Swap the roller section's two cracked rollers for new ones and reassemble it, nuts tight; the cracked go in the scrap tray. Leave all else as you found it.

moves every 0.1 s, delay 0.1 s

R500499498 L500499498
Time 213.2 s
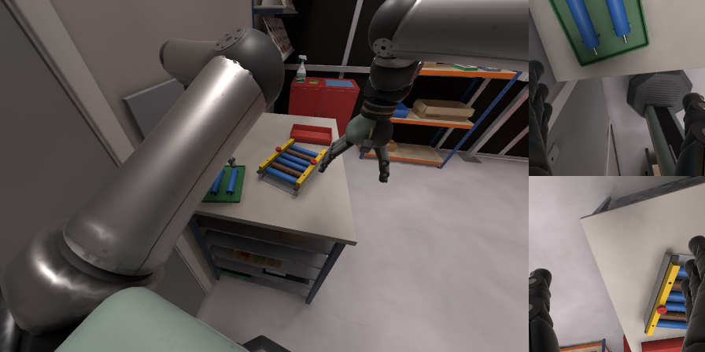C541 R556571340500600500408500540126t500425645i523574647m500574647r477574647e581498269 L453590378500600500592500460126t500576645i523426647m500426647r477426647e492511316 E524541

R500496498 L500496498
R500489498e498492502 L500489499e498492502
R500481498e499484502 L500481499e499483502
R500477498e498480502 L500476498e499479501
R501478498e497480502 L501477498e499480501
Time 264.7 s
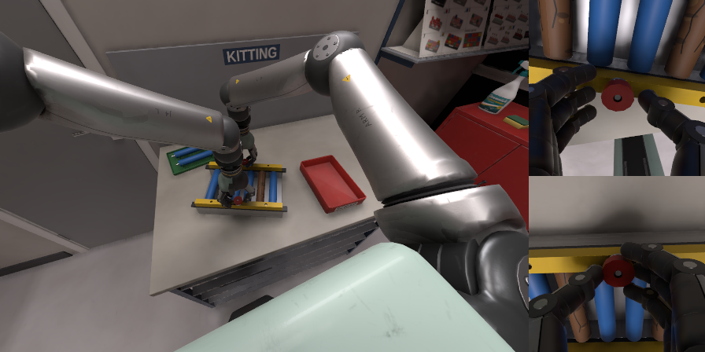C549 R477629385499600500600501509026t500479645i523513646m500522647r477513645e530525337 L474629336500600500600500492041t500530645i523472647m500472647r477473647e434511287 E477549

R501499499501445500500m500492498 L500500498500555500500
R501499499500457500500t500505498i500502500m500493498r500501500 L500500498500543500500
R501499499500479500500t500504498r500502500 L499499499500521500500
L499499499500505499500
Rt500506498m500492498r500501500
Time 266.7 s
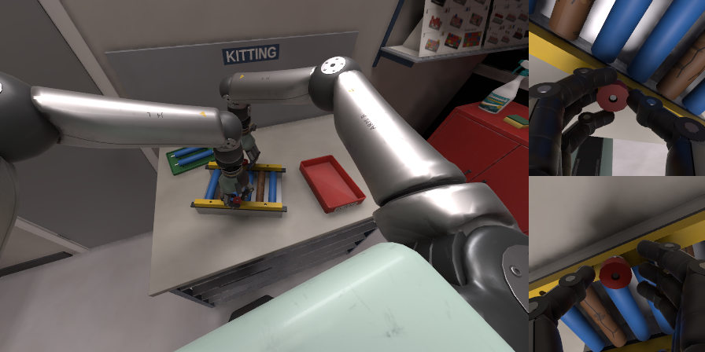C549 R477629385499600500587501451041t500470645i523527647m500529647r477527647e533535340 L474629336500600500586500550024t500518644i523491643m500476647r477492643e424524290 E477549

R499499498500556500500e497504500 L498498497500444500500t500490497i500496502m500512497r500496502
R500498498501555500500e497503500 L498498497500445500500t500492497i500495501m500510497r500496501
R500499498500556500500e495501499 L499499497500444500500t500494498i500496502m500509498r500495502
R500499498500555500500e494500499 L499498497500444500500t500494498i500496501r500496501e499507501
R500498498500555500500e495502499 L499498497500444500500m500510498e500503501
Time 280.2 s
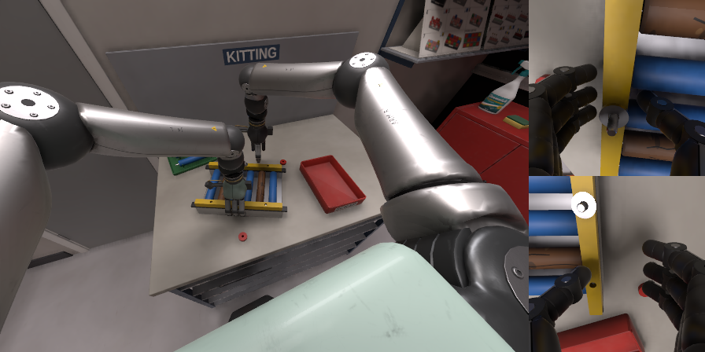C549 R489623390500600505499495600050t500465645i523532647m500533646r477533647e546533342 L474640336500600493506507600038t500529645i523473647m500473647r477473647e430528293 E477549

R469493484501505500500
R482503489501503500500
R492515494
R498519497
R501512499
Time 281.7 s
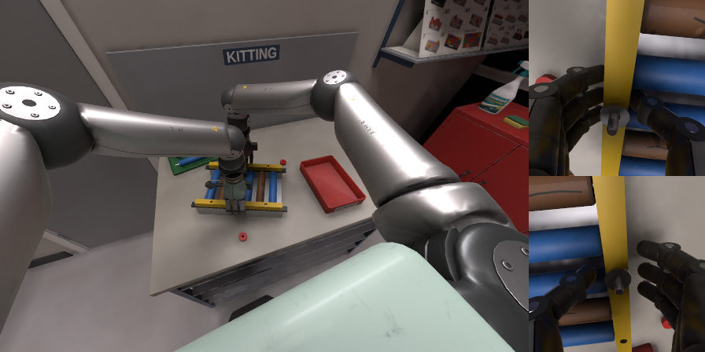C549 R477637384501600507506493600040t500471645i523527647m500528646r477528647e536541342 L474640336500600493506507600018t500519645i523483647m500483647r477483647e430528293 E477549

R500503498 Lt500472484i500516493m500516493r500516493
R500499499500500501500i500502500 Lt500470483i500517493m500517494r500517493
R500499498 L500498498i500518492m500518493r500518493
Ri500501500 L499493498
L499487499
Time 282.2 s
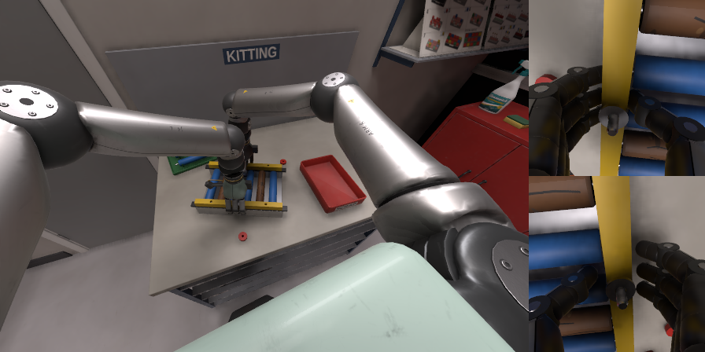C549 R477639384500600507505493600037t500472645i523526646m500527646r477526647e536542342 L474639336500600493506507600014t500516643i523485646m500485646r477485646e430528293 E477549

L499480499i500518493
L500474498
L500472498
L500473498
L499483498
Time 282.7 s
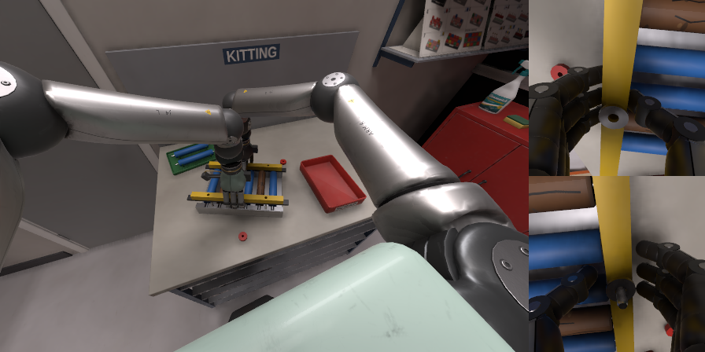C549 R477639384500600507505493600037t500472645i523527646m500527646r477527647e536542342 L474627336500600493505507600014t500516643i523485646m500485646r477485646e429521290 E477549

hold
hold
hold
R499499499t500502500i500499500m500499500r500498500 L499490497
R499499500t500505500i500495500m500495500r500495500 L498483494
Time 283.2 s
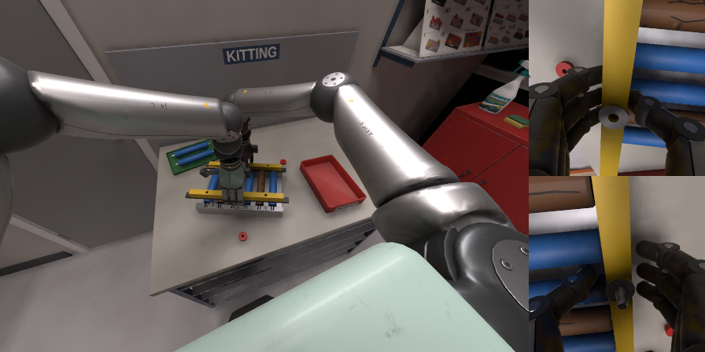C549 R477639384500600507506493600037t500472645i523527646m500527646r477526647e536542342 L474624336500600493506507600014t500516643i523485646m500485646r477485646e428518289 E477549

Rt500509500i500492500m500492500r500492500 L494487488
Rt500511500i500489500m500489500r500489500 L490498481499500499500
Rt500511500i500489500m500489500r500489500 L488510474499500498500
Rt500508497i500496499m500496499r500496499 L486520469500500497500
Rt500519491i500491496m500491496r500491496 L483525467500500497500
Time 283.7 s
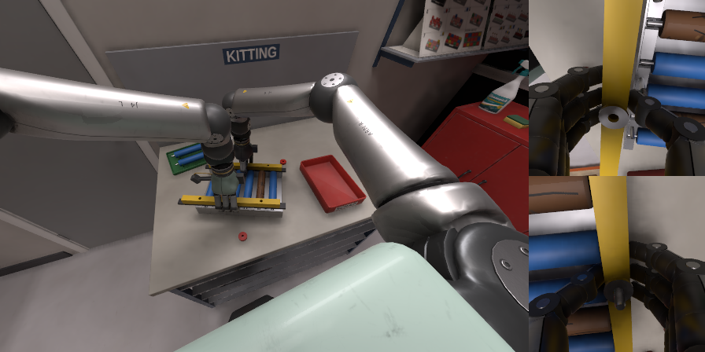C549 R477639385500600507506493600017t500482645i523516647m500516647r477516647e535542342 L469624327502600492506508600014t500516643i523485646m500485646r477485646e420516287 E477549

R500500498t500530483i500485493m500486494r500485493 L483527467499500497500e473514496
Rt500530483i500484493m500484494r500483493 L487530472499500498500e481516499
R500498498t500531482i500483493m500483493r500482493 L491530480500500498500e487519501
R500493499t500530483 L495530489
R500487499 L498527496
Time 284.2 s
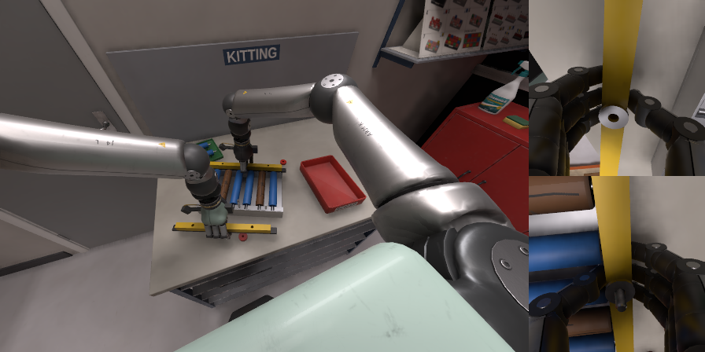C549 R477640385500600507506493600014t500484643i523516646m500516646r477516646e536542342 L463639314506599492506508600014t500516643i523485646m500485646r477485646e407525285 E477549

R500479499 L500520498
R500473499 L500513498
R500469498 L500506498
R500472498
R500483498
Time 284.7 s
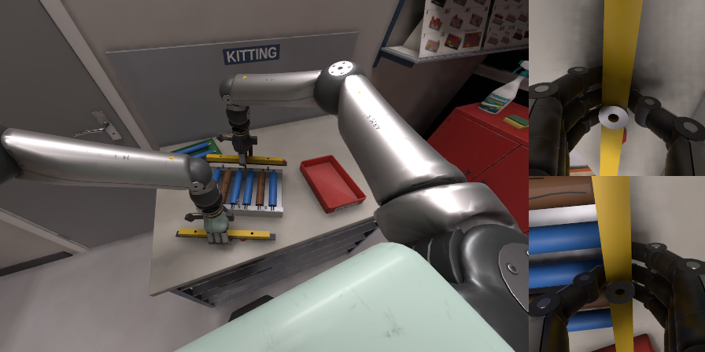C549 R477627385500600507506493600014t500484643i523516646m500516646r477515646e537537341 L463650312506599492506508600014t500516643i523485646m500485646r477485646e407532287 E477549

R500494498
hold
hold
hold
R503492500 Lt500481491i500512495m500512495r500512495
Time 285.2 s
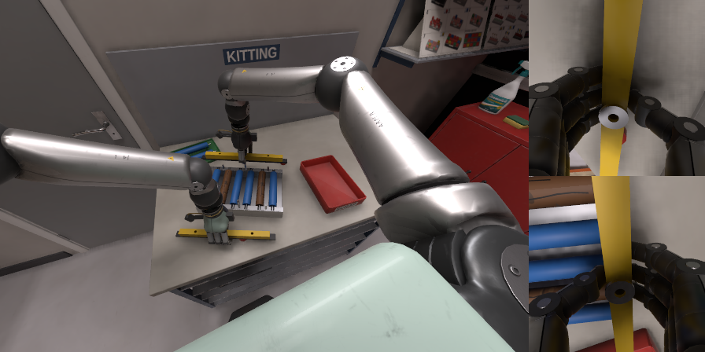C549 R477625384500600507506493600014t500484643i523516646m500516646r477515646e537535341 L463650312506599492506508600014t500516643i523485646m500485646r477485646e407532287 E477549

R508487502500499499500 L499498499t500495498i500503499m500503499r500503499
R516493507500496499500 L499497499t500501500i500499500m500499500r500499500
R523504511500493498500
R531513517501492498500 L500497499i500499500m500499500r500499500
R536518520501491498500e512508503 L500497499t500500499i500499500m500499500r500499500
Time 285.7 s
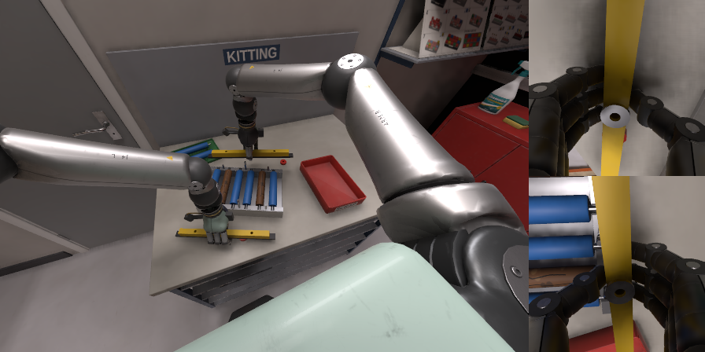C549 R484624389502600507498493600014t500484643i523516646m500516646r477515646e540534341 L462649313506599492506508600018t500519644i523483646m500483646r477483646e407532287 E477549

R539520521501490498500e513507502 L500497499t500503500i500496500m500496500r500496500
R538519520501490498500 L500496499t500507500i500493500m500493500r500493500
R531520516501492498500 L499488498t500507501i500494500m500494500r500494500
R523523512501494498500 L497480498500501500500t500505501
R513528506501496499500 L489476497500503500500
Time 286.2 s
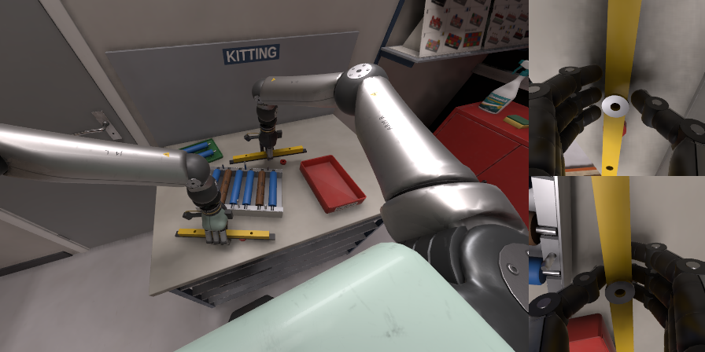C549 R503636400504600509481492598014t500484643i523516646m500516646r477516646e548538342 L462645312506599492506508600030t500524644i523477647m500477646r477477647e406530286 E477549

R505529501 L479475496500505501500
R501523499 L463476493500510501500e481476481
R498514499 L448480490500515501500e475475475
R499505499 L442483490500517501500e472480472
L440485491501517501500e466492470
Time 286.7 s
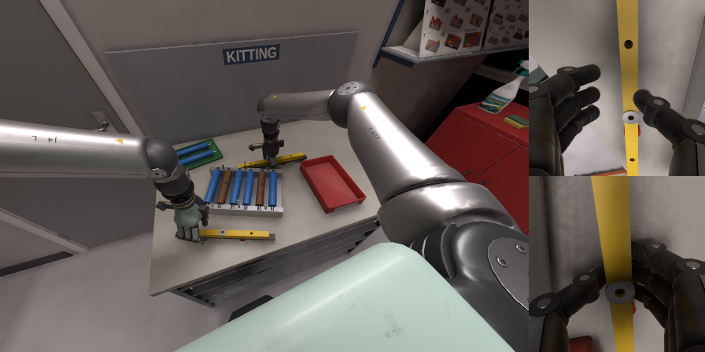C549 R506649402504600509479492597014t500484643i523516646m500516646r477516646e547546343 L446634310503600491521508597032t500525645i523476647m500476646r477476647e397518276 E477549

R500498499 L440486491501517502500e461504468
L439486490501517502500e463510467
L440486490500517502500e467507466
L443486490501517502500
Rt500529484i500482493r500481492 L447487490501516502500e479502469
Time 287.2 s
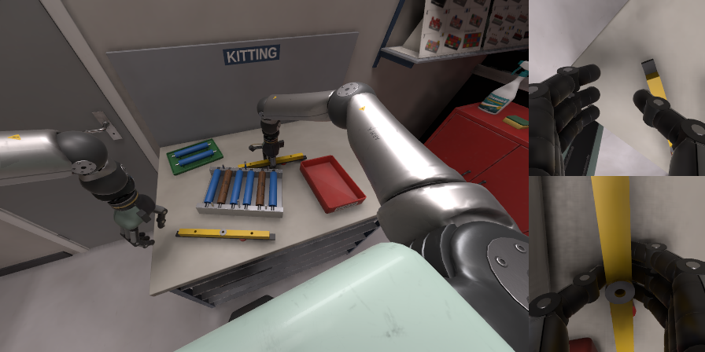C549 R506650402504599509479492597014t500484643i523516646m500516646r477515646e548547343 L410626305498600493554507584032t500525645i523476647m500476646r477476647e377518257 E477549

L452489490501515502500e481506472
L465500493501511501500
L480511497500506501500
L492510499
hold
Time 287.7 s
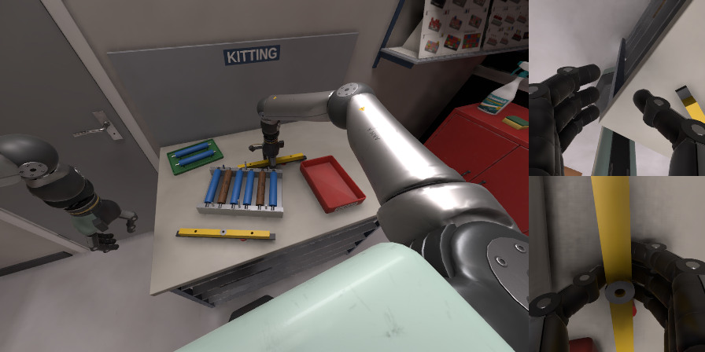C549 R506650402504599509479492597014t500484644i523516646m500516646r477515646e548547344 L391626302496600495569507572032t500525645i523476647m500476646r477476647e368520245 E477549

hold
L502499498
hold
hold
hold
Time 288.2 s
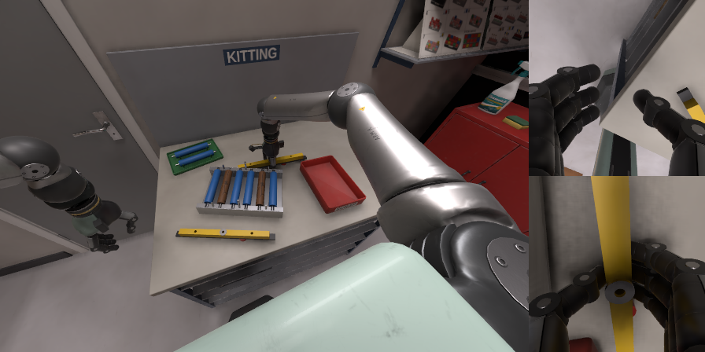C549 R506650402504599509479492597014t500484644i523516646m500516646r477515646e547547344 L391626302495600495569507572032t500525645i523476647m500476646r477476647e368521245 E477549

L502500500
hold
L501499499
hold
hold
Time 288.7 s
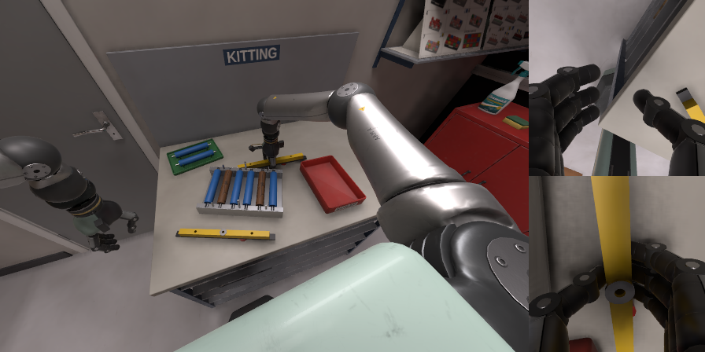C549 R506650402504599509479492597014t500484644i523516646m500516646r477515646e547547343 L391626302495600495569507572032t500525645i523476647m500476646r477476647e368521245 E477549

Rt500515494i500491497m500491497r500490497
R501498499t500499500i500499500m500499500r500499500
R501497499i500501500m500501500r500501500
hold
R500497498t500501500i500501500m500501500r500501500
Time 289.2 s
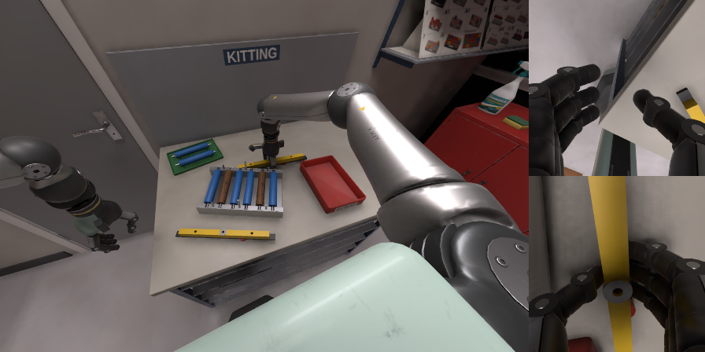C549 R506649402504599509479492597018t500481644i523517646m500517646r477517647e547547343 L391626302495600495569507572032t500525645i523476647m500476646r477476647e368521245 E477549

R500496498t500500499i500501500m500501500r500501500
R500496499t500496500i500505500m500505500r500505500
R501495499t500493500i500507500m500507500r500508500
R501487499t500492500i500506500m500506500r500506500
R501474499t500495500
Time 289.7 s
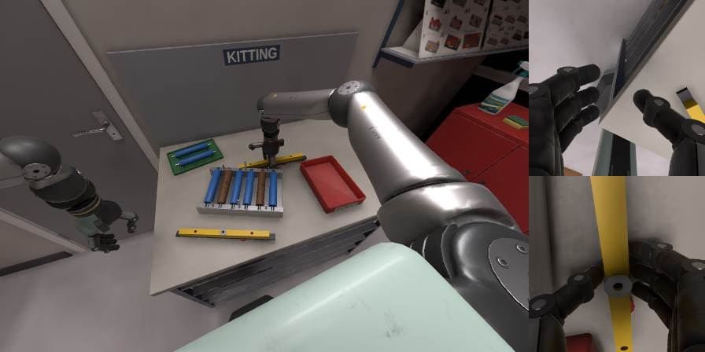C549 R506647403504599509479492597027t500478644i523522646m500522646r477522647e548546343 L391626302495600495569507572032t500525645i523476647m500476646r477476647e368521245 E477549

R501457499499500500500e497477498
R500446498e497469496
R499450498t500500501
R501462499
R501479499
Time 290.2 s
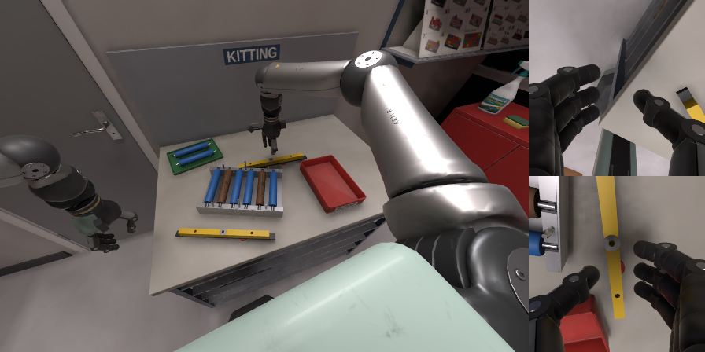C549 R506623403504600509479492597033t500474645i523524646m500524646r477524647e550532342 L391626302495600495569507572032t500525645i523476647m500476646r477476647e368521245 E477549

hold
hold
hold
hold
hold
hold
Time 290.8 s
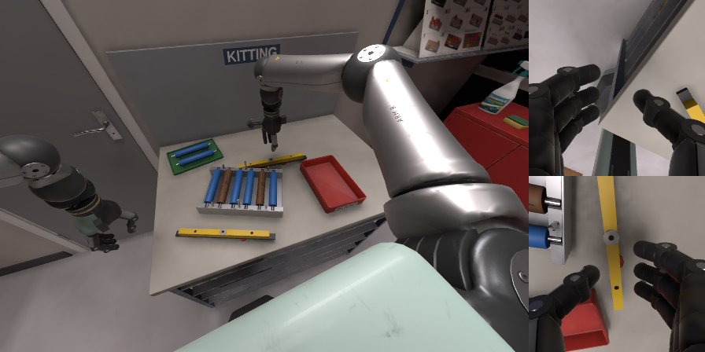C549 R506620403504600509479493597033t500474645i523524646m500524646r477524647e550530341 L391626302495600495569507572032t500525645i523476647m500476646r477476647e368521245 E477549

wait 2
B500500498
B500500491
R502499499 B500500480
B499500469
B499500459
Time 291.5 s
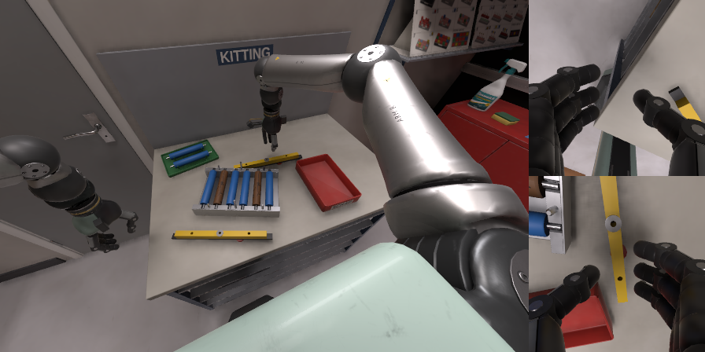C549 R506620403504600509479493597033t500474645i523524646m500524646r477524647e549530342 L391626302495600495569507572032t500525645i523476647m500476646r477476647e368521243 E477549

B499501450
B498501443
B498501435
B498501430
B498501426
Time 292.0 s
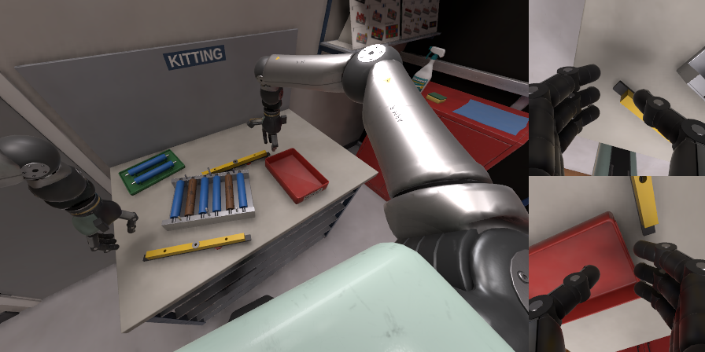C549 R506620403504600509479493597033t500474645i523524646m500524646r477524647e547530343 L391626302495600495569507572032t500525645i523476647m500476646r477476647e368521241 E477549

B498501424
B498501422
B498501422
B498501423
B498501426
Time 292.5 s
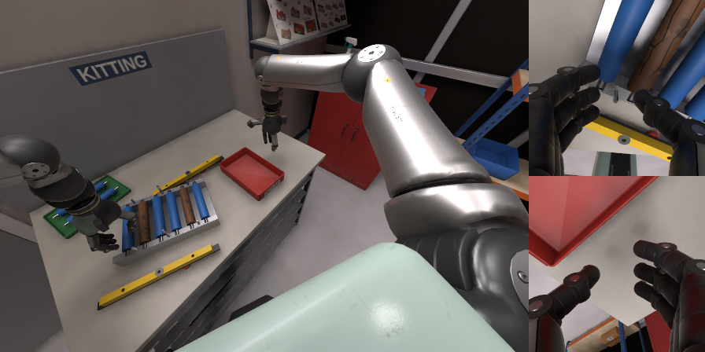C549 R506620403504600508479493597033t500474645i523524646m500524646r477524647e546530343 L391626302495600495569507572032t500525645i523476647m500476646r477476647e368520241 E477549

B498501432
R500499498 B499501439
B499501445
B499501453
B499500464
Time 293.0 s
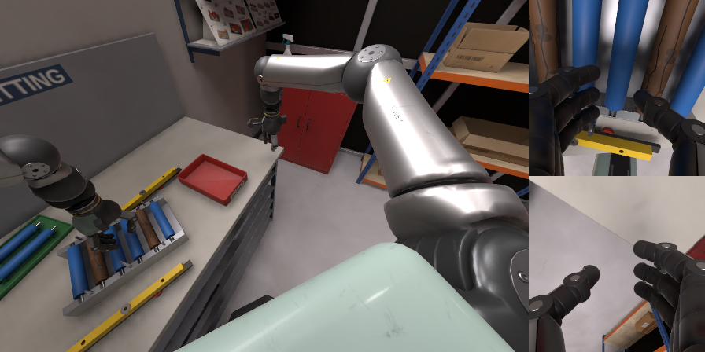C549 R506620403504600508479493597033t500474645i523524646m500524646r477524647e548530342 L391626302495600495569507572032t500525645i523476647m500476646r477476647e368520243 E477549

B499500473
B499500484
hold
hold
hold
